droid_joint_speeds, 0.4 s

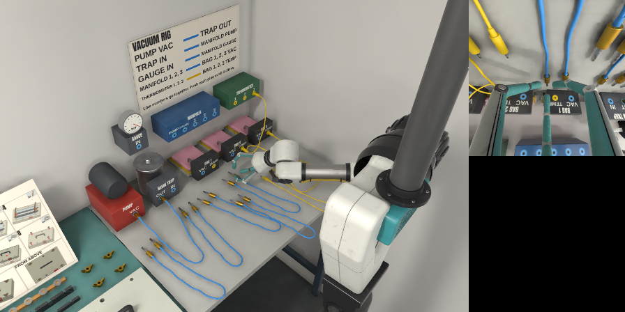R joints 7 44 -34 102 10 -46 -16, 630 -323 37, 71 3 -70, 30 89 35, 26, tips 0 -20 199, 17 10 200, -17 9 199. Torso joints 533. Base. Camera -149 555 1101, 51 -57 -64, -74 -67 0

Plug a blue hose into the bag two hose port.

[0.02, -0.04, -0.03, -0.12, 0.01, 0.10, -0.04, 0.90, 0.000, 0.008, -0.001, -0.009, -0.006, -0.002, 0.006, -0.004, -0.001, 0.000, 0.000, 0.000, 0.000]
